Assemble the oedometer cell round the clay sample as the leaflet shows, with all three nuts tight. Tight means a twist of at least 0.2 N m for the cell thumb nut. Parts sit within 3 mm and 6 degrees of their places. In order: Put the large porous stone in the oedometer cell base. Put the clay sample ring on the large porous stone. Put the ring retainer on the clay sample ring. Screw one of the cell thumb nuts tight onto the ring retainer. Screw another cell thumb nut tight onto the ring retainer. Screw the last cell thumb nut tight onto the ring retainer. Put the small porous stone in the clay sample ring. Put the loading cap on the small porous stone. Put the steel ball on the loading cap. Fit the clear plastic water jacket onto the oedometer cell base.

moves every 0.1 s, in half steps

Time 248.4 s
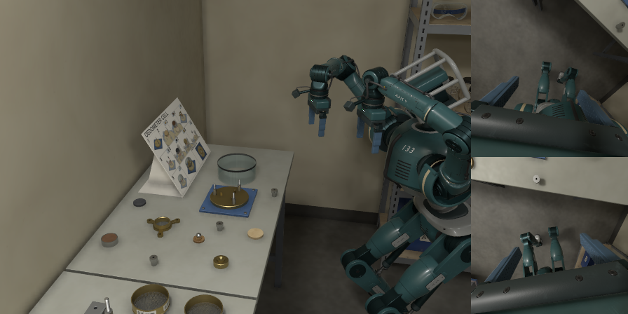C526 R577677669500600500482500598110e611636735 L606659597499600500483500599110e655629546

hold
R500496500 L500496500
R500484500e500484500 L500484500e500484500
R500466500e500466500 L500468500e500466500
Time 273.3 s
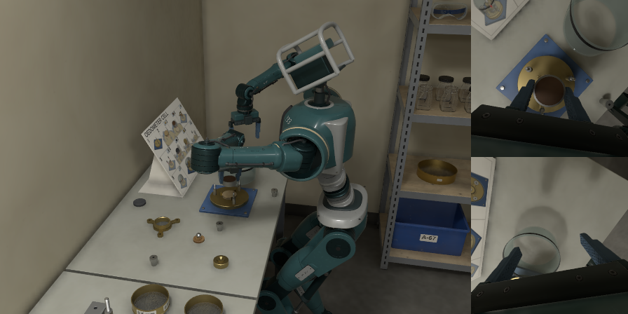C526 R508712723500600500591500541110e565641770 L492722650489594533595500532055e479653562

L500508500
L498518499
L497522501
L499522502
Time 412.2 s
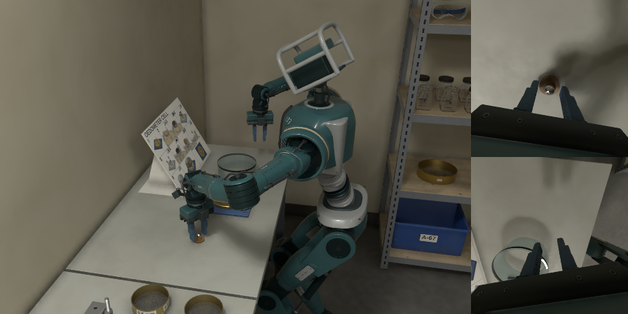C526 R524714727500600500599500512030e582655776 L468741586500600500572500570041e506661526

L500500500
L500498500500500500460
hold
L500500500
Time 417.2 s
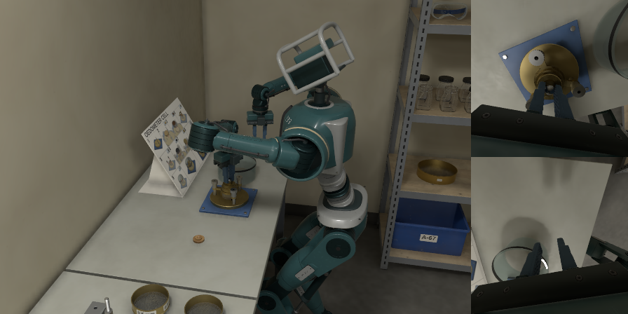C526 R524714727500600500599500512030e582655776 L493722650500600500571500570017e477645580

hold
hold
hold
hold
hold
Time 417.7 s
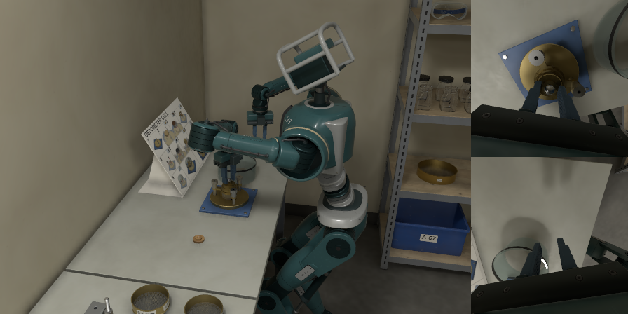C526 R524714727500600500599500512030e582655776 L493722650500600500571500570031e477645580

R495504481 L500478500
R491510458e452476491 L498456495
R487518432 L488450467
R484520416 L476456436e523482423
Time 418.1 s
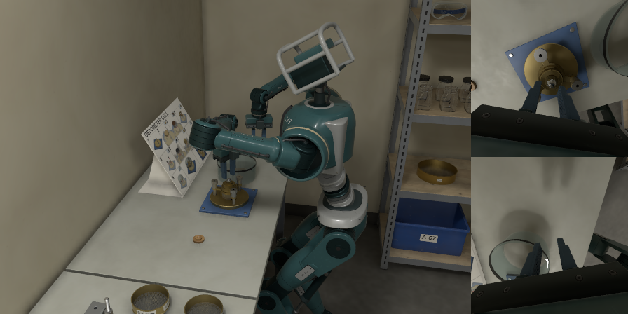C526 R523717719500600500599500511030e573651774 L492715647500600500571500570031e478642575

R484520416 L466474413e530496404
R486516428 L463492405e535512398
R492512451 L462502403e541522400
R495506474 L462502403e546528402
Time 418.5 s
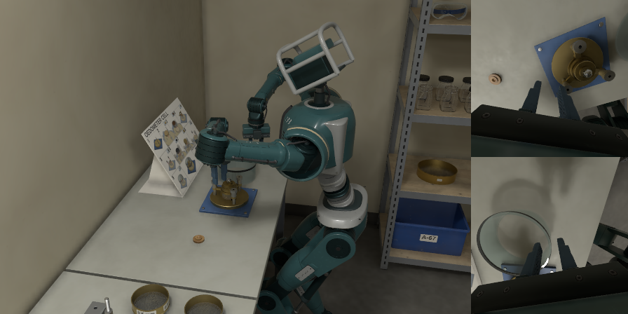C526 R520720704500600501599500511030e555647768 L484711627500600501571500570031e486643553

R497502490 L463500401e553530407
L463502401e558530416
L461502400e560532427
L460500402e561530434
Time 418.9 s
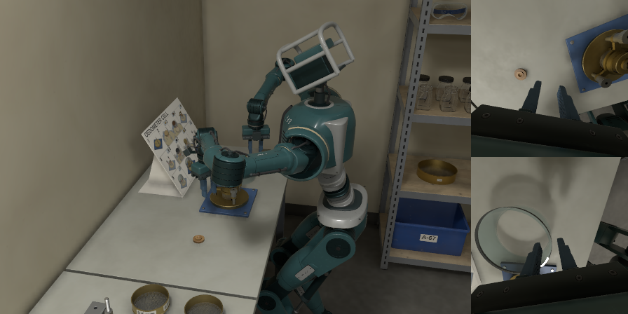C526 R519721702500600500599500511030e553647767 L475712606500600501571500570031e498650534

L460500402
L462502403
L462502403
L462500407
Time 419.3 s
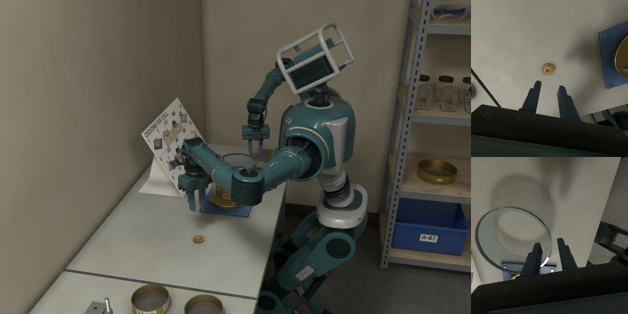C526 R519721702500600500599500511030e553647767 L467712585500600501571500570031e510657523

L471500428
L479500451
L489500474
hold
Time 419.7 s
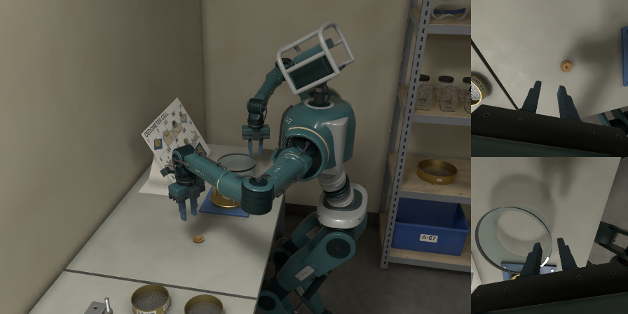C526 R519721702500600500599500511030e553647767 L462712573500600500571500570031e516661520

hold
hold
hold
R500518500
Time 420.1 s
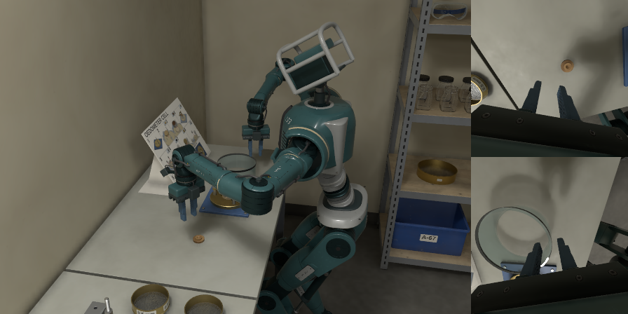C526 R519721703500600500599500511030e553647767 L462712573500600500571500570031e516661520

R502538501
R502554501
R503560499
R501550498
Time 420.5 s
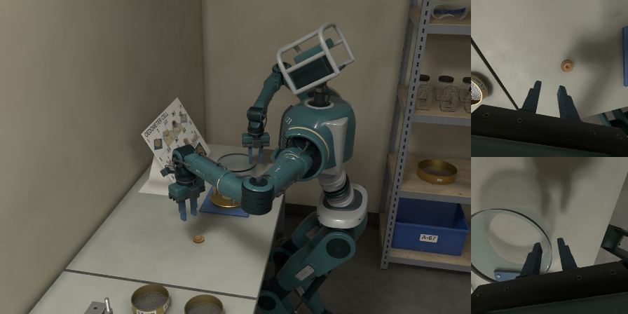C526 R520731703500600500599500511030e550652767 L462712573500600500571500570031e515661520

R500534500
R500516500
hold
hold
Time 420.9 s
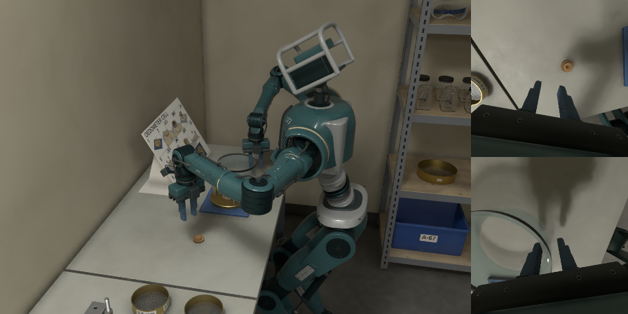C526 R520736702500600500599500511030e549655767 L462712573500600500571500570031e515661520

R500500500500500500470
hold
hold
hold
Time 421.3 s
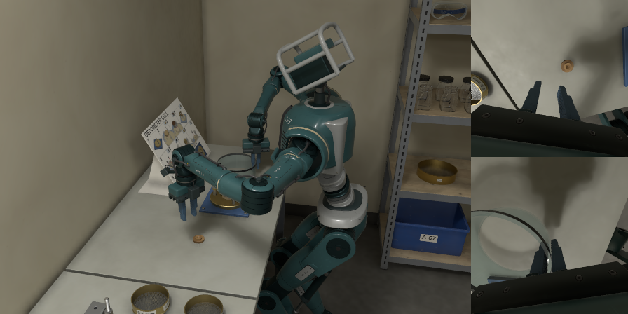C526 R520736702500600500599500511005e549655767 L462712573500600500571500570031e515661520

hold
hold
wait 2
R500480500
R499458502e514474503
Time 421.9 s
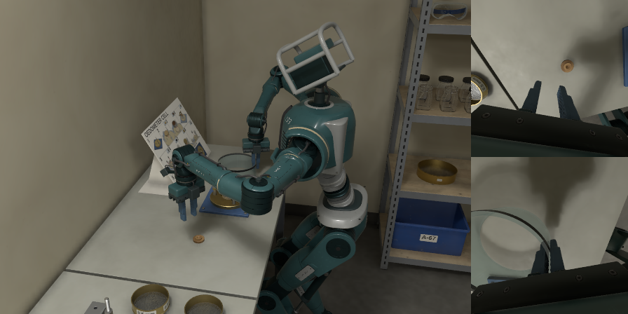C526 R520734702501600500599499511005e549654767 L462712573500600500571500570031e515661520

R497430501e522462505
R498410499e528454505
R499396497e528452501
R497398490e517452494
